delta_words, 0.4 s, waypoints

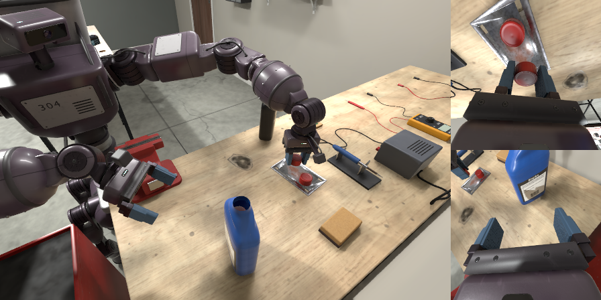R -155 391 291, 85 50 -15, -18 0 -98, 94. L 216 496 509, 0 100 0, -100 0 -2, 38. Camera 563, -2 66 75, 100 3 0

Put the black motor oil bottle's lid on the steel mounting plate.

R down 1 L left 3 down 12 away 2 close 11
